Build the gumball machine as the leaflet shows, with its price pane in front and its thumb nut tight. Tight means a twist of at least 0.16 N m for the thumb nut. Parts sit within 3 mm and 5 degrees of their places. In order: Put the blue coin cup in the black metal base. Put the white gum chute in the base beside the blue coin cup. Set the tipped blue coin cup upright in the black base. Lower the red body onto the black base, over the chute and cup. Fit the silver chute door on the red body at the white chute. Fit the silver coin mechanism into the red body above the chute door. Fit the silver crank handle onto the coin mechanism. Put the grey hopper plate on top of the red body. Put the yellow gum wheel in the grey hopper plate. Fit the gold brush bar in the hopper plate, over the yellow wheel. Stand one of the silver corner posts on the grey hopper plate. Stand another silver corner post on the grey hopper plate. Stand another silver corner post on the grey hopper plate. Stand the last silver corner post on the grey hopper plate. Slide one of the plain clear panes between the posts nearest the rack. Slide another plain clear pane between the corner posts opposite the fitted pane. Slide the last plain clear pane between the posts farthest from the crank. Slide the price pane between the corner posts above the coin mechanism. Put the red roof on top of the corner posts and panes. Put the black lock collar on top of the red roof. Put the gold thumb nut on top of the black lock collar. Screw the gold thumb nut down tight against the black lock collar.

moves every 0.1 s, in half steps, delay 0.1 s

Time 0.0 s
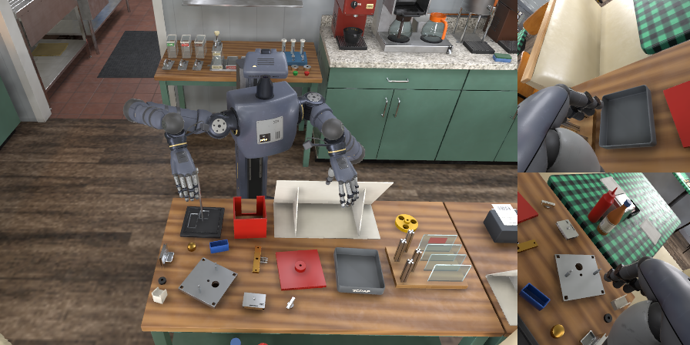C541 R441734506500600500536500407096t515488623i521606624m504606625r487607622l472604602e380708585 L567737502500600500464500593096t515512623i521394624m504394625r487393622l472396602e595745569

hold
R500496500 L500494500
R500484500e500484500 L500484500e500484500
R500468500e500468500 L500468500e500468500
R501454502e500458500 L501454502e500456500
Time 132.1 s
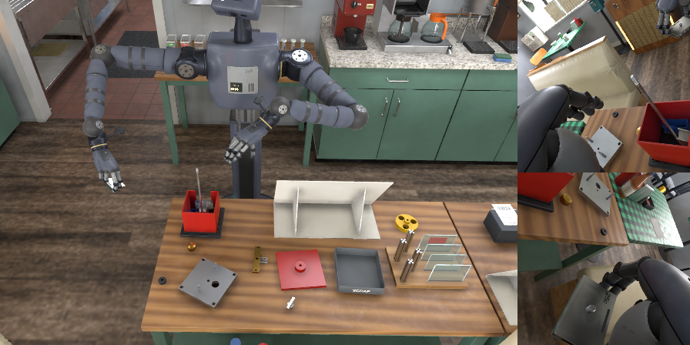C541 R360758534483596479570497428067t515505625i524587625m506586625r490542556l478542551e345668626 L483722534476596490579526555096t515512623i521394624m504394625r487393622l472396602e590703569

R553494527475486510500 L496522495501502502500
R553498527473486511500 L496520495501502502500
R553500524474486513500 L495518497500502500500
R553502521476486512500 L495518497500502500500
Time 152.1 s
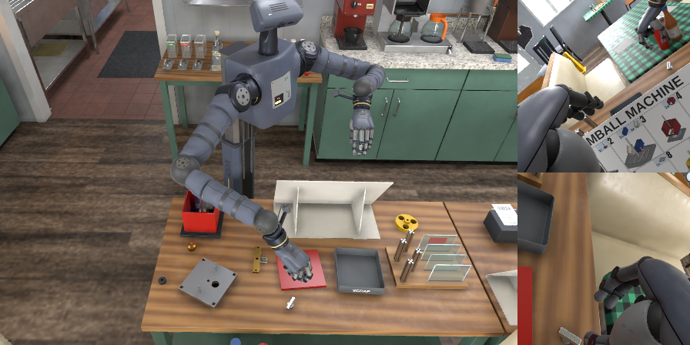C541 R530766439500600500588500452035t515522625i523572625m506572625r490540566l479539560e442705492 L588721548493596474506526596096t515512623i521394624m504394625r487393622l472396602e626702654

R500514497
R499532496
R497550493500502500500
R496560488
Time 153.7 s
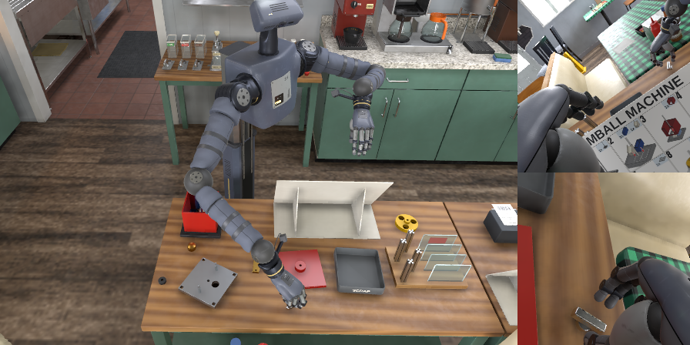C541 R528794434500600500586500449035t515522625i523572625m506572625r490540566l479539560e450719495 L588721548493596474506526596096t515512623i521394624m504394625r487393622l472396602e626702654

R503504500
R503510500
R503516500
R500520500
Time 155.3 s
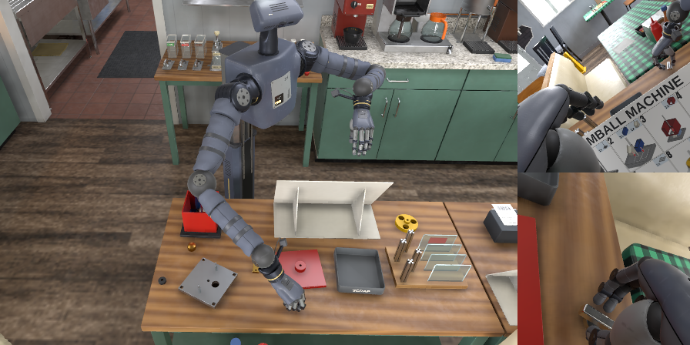C541 R528800434500600500586500449020t515530625i523566625m506564625r490540566l479539560e453722496 L588721548493596474506526596096t515512623i521394624m504394625r487393622l472396602e626702654

Rt500505500i500496500m500495500
Rt500505500i500496500m500495500
Rt500505500i500496500m500495500
Rt500506500i500495500m500494500
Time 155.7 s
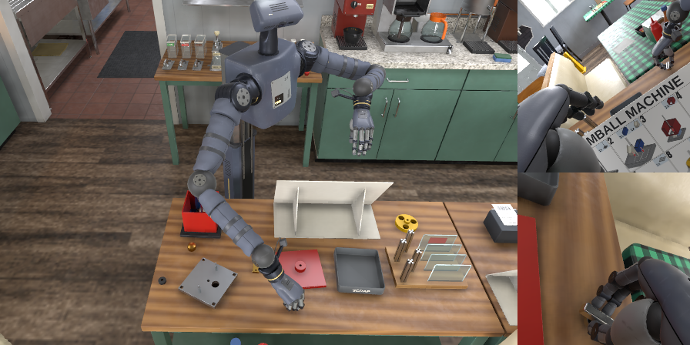C541 R528800434500600500586500449011t516535625i523561625m506559626r490540566l479539560e453722496 L588721548493596474506526596096t515512623i521394624m504394625r487393622l472396602e626702654

Rt499500499i500495500m500500499
Rt500508497i500498499m500496498
Rt502521492i499492497m500490495r500500498l500500498
Rt504533485i498488494m499484492r500500497l501500497
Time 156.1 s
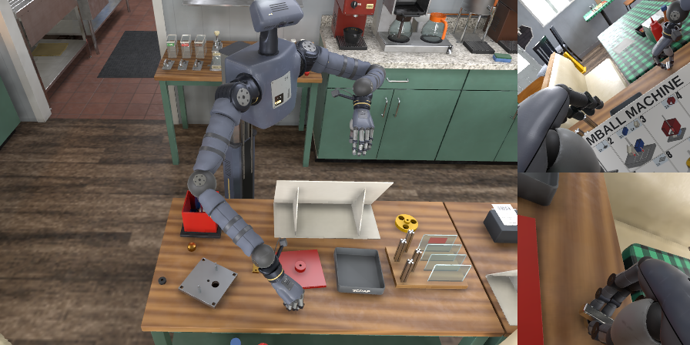C541 R528800434500600500586500449008t515536624i524559625m506559626r490540566l479539560e453722496 L588721548493596474506526596096t515512623i521394624m504394625r487393622l472396602e626702654

Rt505536482i497485493m499482490
R501498502t504534483m498481490r500500497l501501497
R501486502i497484494r500500497
R500470503i497485494l500500498
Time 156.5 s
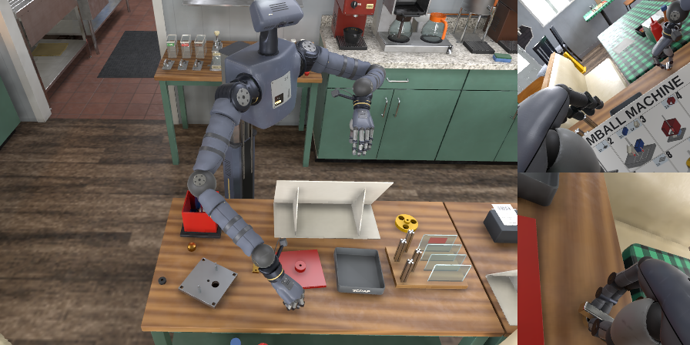C541 R528798434500600500586500449006t516537624i524558624m510558625r490540562l479540556e453722495 L588721548493596474506526596096t515512623i521394624m504394625r487393622l472396602e626702654

R499448506499498498500r500500497l500500498
R498434510498498494500
R494432515495498491500t504534483r500501497l500501498
R490434523494496487500
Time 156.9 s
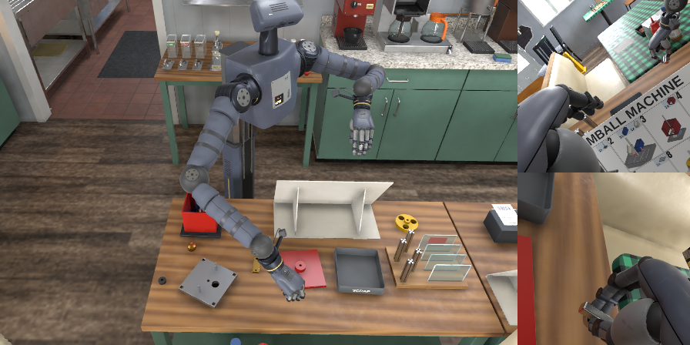C541 R528786436504600497586495450006t516537624i523558625m510558625r490540559l479540554e445714494 L588721548493596474506526596096t515512623i521394624m504394625r487393622l472396602e626702654

R488436530493496485500
R487442538493496488500m495481490r500501498l500501498
R488454536494496489500
R491468527498496491500
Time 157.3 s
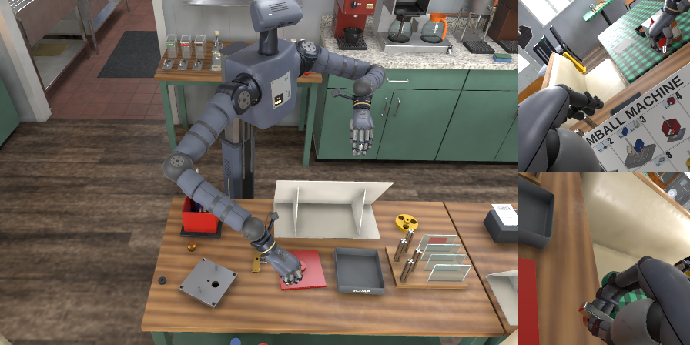C541 R526773443514599492587484453006t516537624i523558625m508558625r490541557l478541551e434701495 L588721548493596474506526596096t515512623i521394624m504394625r487393622l472396602e626702654

R496486514r499501499
hold
R501500502500500500500
hold
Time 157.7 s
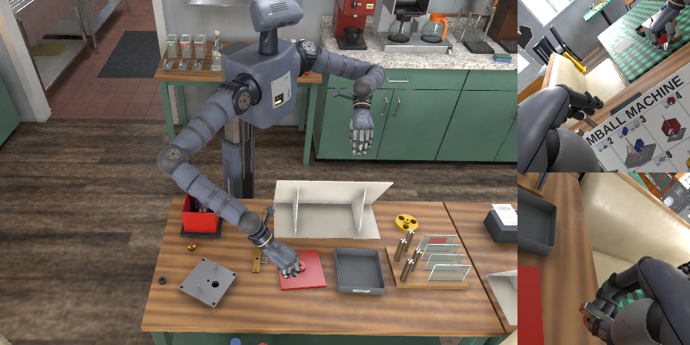C541 R525771445515598492587483454006t516537624i523558625m508558625r490542556l478541551e432698495 L588721548493596474506526596096t515512623i521394624m504394625r487393622l472396602e626702654

hold
hold
B499500495
B496500485
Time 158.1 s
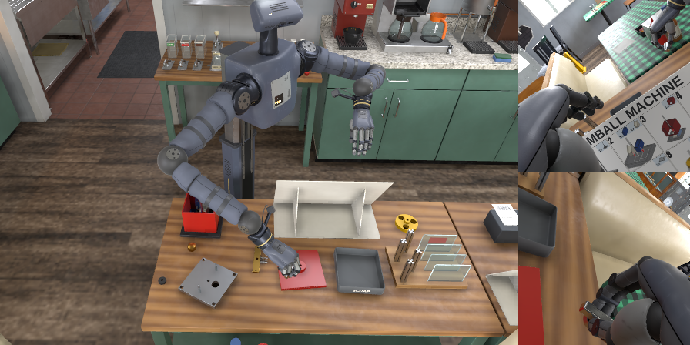C541 R525771445515598492587483453006t516537624i523558625m508558625r490542556l478541551e431698496 L587721548493596474506526596096t515512623i521394624m504394625r487393622l472396602e626702653

B494500474
R494498499 B491500464
L494498499 B489500455
R496500501 B487501447
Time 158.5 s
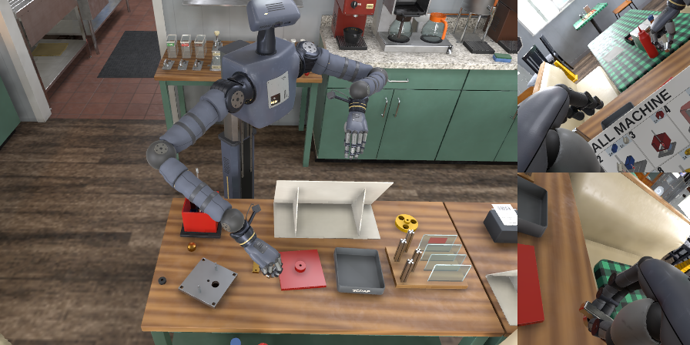C541 R503771445514598490581483445006t516537624i523558625m508558625r490542556l478541551e416698506 L577721541490596475516526595096t515512623i521394624m504394625r487393622l472396602e626702642

B485501440
R498500501 B483501434
R497498503i498486495r500501500 B482501429
B482501425
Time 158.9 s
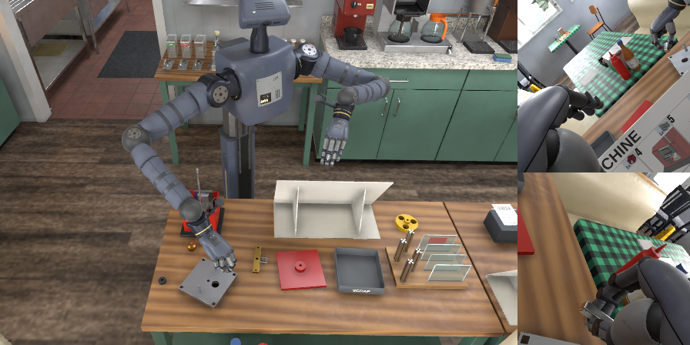C541 R463771453512598488569483429006t516537624i523559625m508558625r490542556l478541551e390697529 L555721532486596478535526590096t515512623i521394624m504394625r487393622l472396602e623702621

L498500501 B481501423
R500500500 L500500500 B480502422
B480502422
B481501425
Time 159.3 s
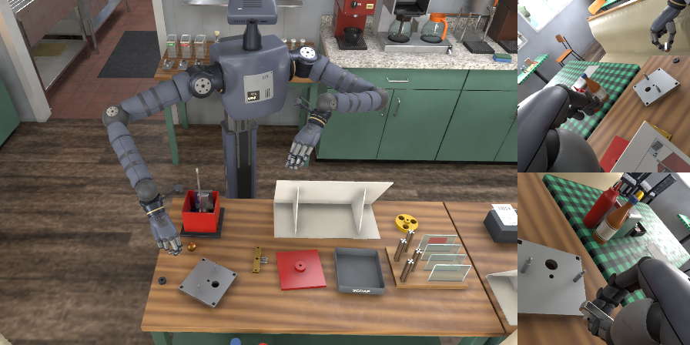C541 R418771472509598485550483415006t517538624i523559625m508558625r490543556l478541551e366697564 L526721527481596482555526579096t515512623i521394624m504394625r487393622l472396602e614702596

B482501429
B483501432
B485501437
B486501444
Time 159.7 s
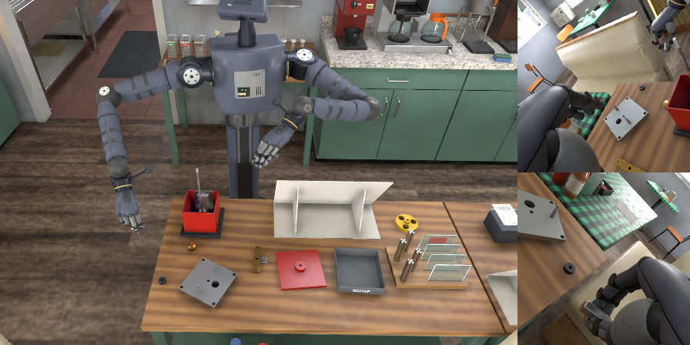C541 R384771497506598483531482407006t517538624i523559625m508558625r490543556l478541551e352697598 L501721528478596486571526566096t515512623i521394624m504394625r487393622l472396602e602702578

R502500499 B488501453
L503500500 B490501462
R503498497 B493501472
R505498496 B496501482
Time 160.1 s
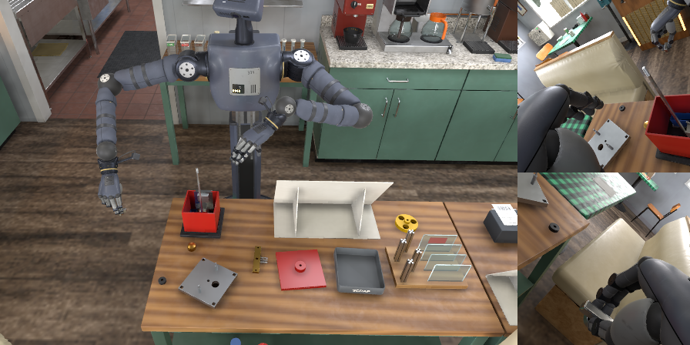C541 R367771515504598483519482403006t517538624i523559625m508558625r490543556l478541551e348698619 L487721532476596489578526557096t515512623i521394624m504394625r487393622l472396602e593702568

B498501492
R503500497 L503502497
hold
hold
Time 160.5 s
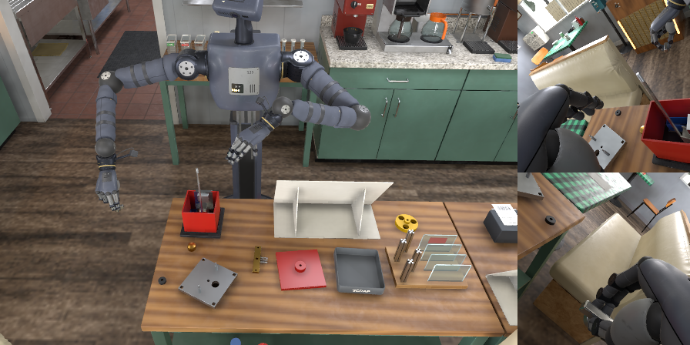C541 R366771517503598483518483403006t517538624i523559625m508558625r490543556l478541551e348698621 L486721532476596489579526555096t515512623i521394624m504394625r487393622l472396602e592702568

hold
R506500511493502501500 L500506500 B500500500
R513502523487502500500 L499512498
R520500528484502500500 L497512500500502500500
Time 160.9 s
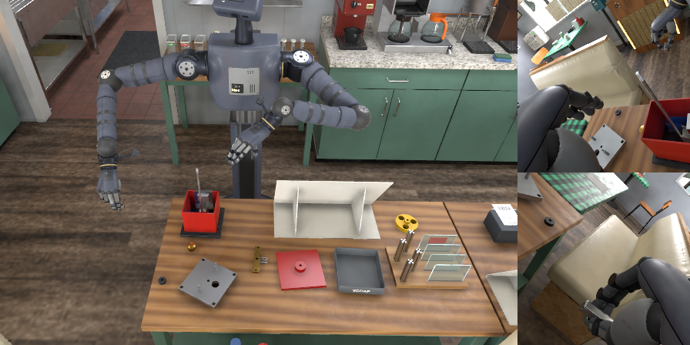C541 R367771519503598478517478404006t517538624i523559625m508558625r490543556l478541551e347695623 L485722532476596489579526555096t515512623i521394624m504394625r487393622l472396602e592703568

R524500527483502498500 L496510501
R527502527485500497500e503520539 L496510501
R524502527485502497500 L494512499
R528504534480504498500 L494516499501502502500
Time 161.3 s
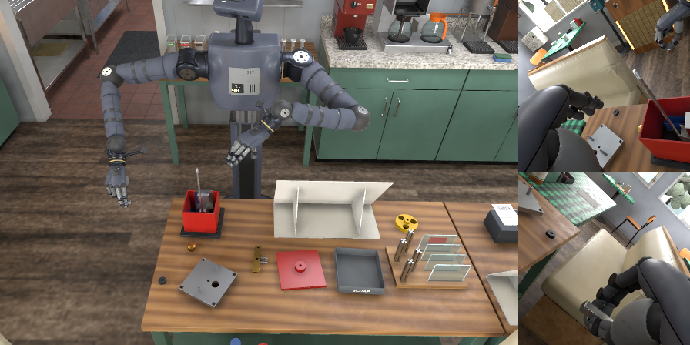C541 R373771524504594466515466407006t517538624i523559625m508558625r490543556l478541551e348699632 L484725532476596490580526555096t515512623i521394624m504394625r487393622l472396602e591704568

R532506546473504498500t502533483i499485493m497481489 L494520499
R538504551468504498500 L494522499500502500500
R543504547466504499500 L494524499
R549506545466504499500i497488495m499483491 L496524498500502500500
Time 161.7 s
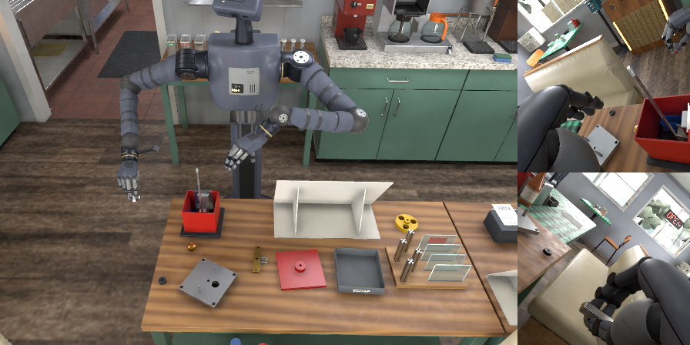C541 R381772534504584446512446417006t516537624i525558625m505557625r490543556l478541551e362722655 L483729532475596491580526554096t515512623i521394624m504394625r487393622l472396602e590707568

R553508544466506496500 L495524497
R555510543466506496500 L493524498501502502500
R557512542468504498500i498485494m501485492 L493526501
R556512537468504498500 L493524501500502500500
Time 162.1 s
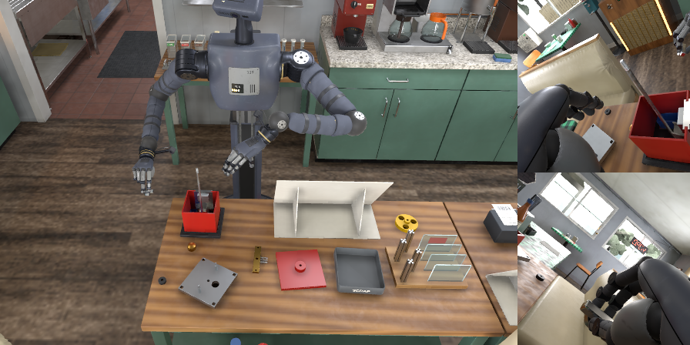C541 R393773543502567426508426433006t516538624i524560625m504557625r490543556l478541551e388739671 L481735531474596492581526553096t515512623i521394624m504394625r487393622l472396602e589710569

R553514534468504498500e618540529 L493524498500502500500
R556514532466504496500 L493524498500502500500
R560514534466504496500i497486495m500483492 L493524498500502500500
R563514534468502498500 L493524498501502502500
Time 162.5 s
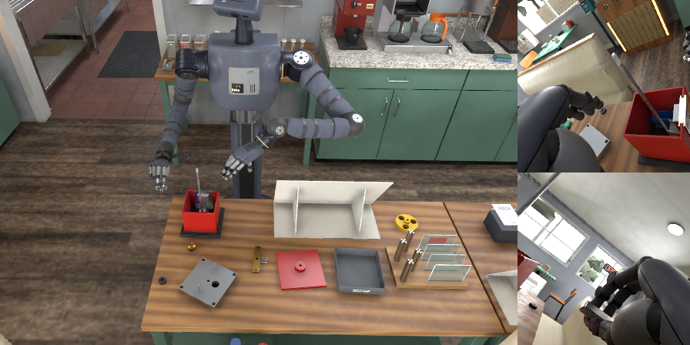C541 R405775550500546411504411454006t516538624i525559625m504558625r490543556l478541551e414746676 L480740531474596492582526551096t515512623i521394624m504394625r487393622l472396602e588713569

R566514534468502498500e563512498 L493524498501502502500
R567516529466504496500t502532484i497485494m503485492e539512492 L492524496500502500500
R563516521468504498500e522516480 L492524496500502500500
R568518515469504497500e513520469 L492526496
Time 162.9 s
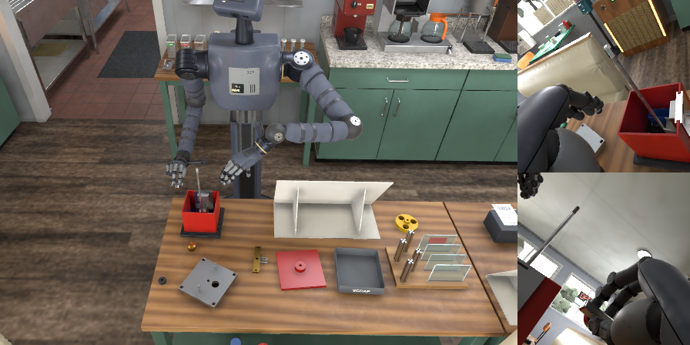C541 R420777556498523403502403477006t517538624i525559625m507558626r490543556l478541551e425749674 L478746530474596493583526550096t515512623i521394624m504394625r487393622l472396602e587715569

R577518507470504498500t501532484m498482490e510524461 L492526493500502500500
R585516501473502498500e505528452 L493524495
R586516495478502498500i496486495m496481489e500528446 L495522497501502502500
R571514489483500498500e497524448 L495518497501502502500
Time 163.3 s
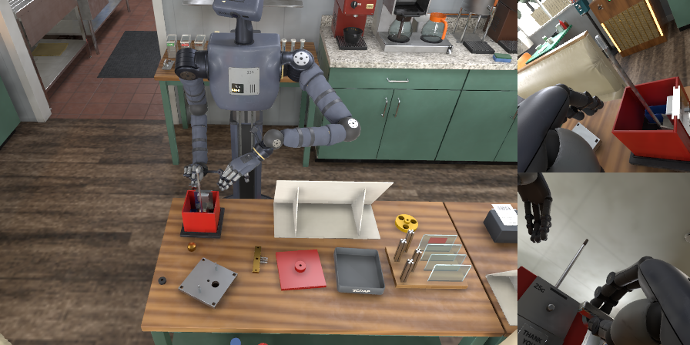C541 R438780557495502400500400498005t516538624i525559625m509558626r490543556l478541551e427755664 L477751529473596494583526549096t515512623i521394624m504394625r487393622l472396602e585717570

R549510484490500500500e495520455 L494516499500502500500
R526506484 L497510500
R509502492
hold
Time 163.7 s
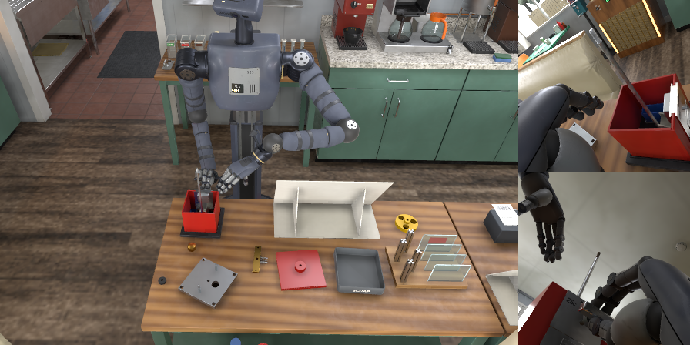C541 R445782554494498400500400502005t516538624i524559625m508557625r490543556l478541551e427757658 L476754529473596494584526548096t515512623i521394624m504394625r487393622l472396602e584718570

hold
R499498498e488500497
R499498496501498502500
R499498493500498503500e482502494
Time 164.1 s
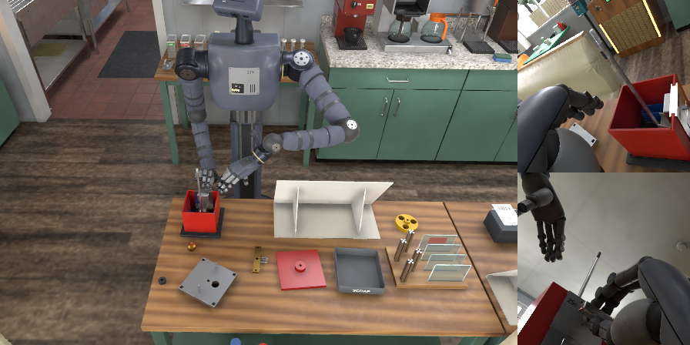C541 R445781554495498400501400502005t516538624i524559625m508557625r490543556l478541551e425757657 L476753529473596494584526548096t515512623i521394624m504394625r487393622l472396602e584718570

R498500491501498504500
R498500491e481502492
R498500494501500502500
Rt503532484i497485494
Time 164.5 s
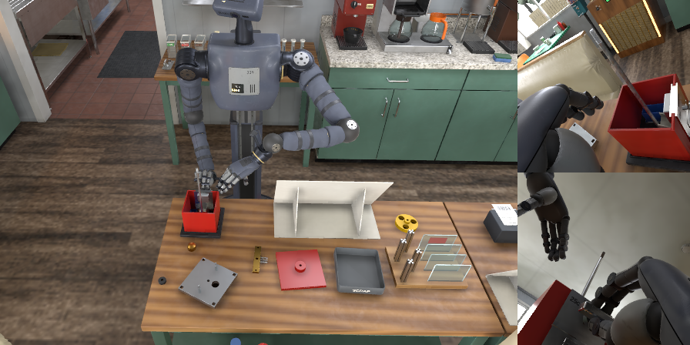C541 R445781552496499400503400501005t516538624i524559625m508557625r490543556l478541551e421758656 L476753529473596494584526548096t515512623i521394624m504394625r487393622l472396602e584718570

hold
hold
R502500499e486500496
R502500499501498502500
R500500497e484500493
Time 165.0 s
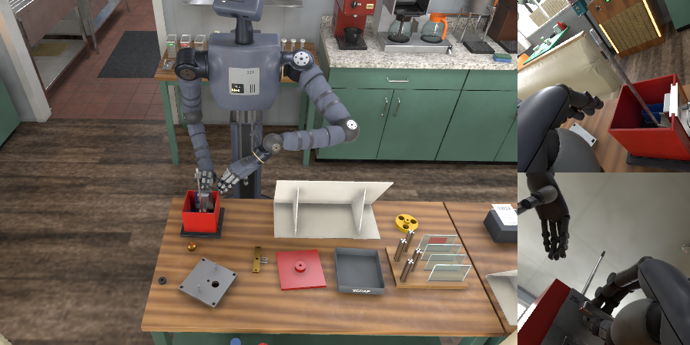C541 R445782552496499400503400501005t516538624i525559625m508557625r490543556l478541551e419758655 L476753529473596494584526548096t515512623i521394624m504394625r487393622l472396602e584718570

hold
R502500496e488502489
hold
R500500497
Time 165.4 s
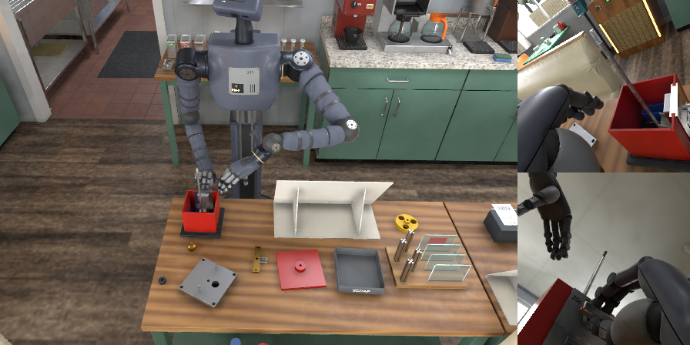C541 R445782551497499400504400501005t516538624i525559625m508557625r490543556l478541551e417758653 L476753529473596494584526548096t515512623i521394624m504394625r487393622l472396602e584718570

hold
hold
hold
hold
R500500500
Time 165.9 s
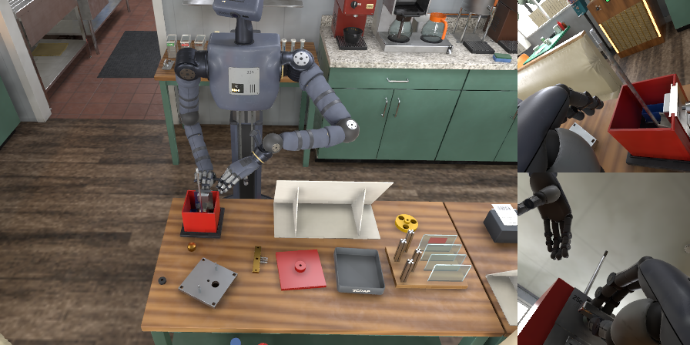C541 R445782551497499400504400501005t516538624i525559625m508557625r490543556l478541551e417758653 L476753529473596494584526548096t515512623i521394624m504394625r487393622l472396602e584718570

R499500498
R499500496
R501502494
Rt504532484
hold
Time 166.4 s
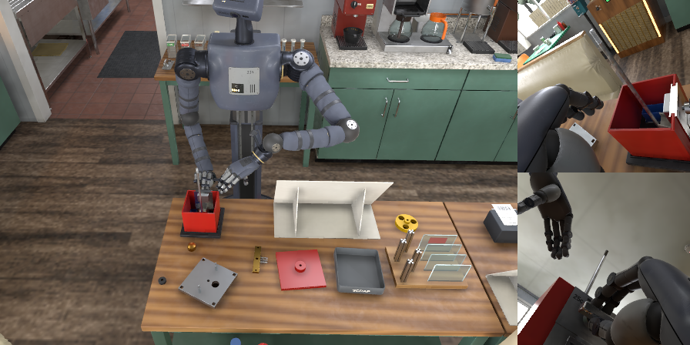C541 R445782550497499400504400501005t516538624i525559625m508557625r490543556l478541551e417758653 L476753529473596494584526548096t515512623i521394624m504394625r487393622l472396602e584718570

R500500500
hold
hold
R500500497
R499500496
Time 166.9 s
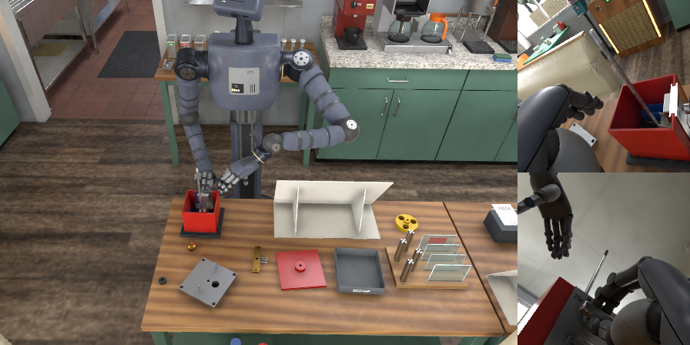C541 R445782550497499400504400501005t517538624i525559625m508557625r490543556l478541551e417758653 L476753529473596494584526548096t515512623i521394624m504394625r487393622l472396602e584718570

R498500494
R499500496
R500500497
hold
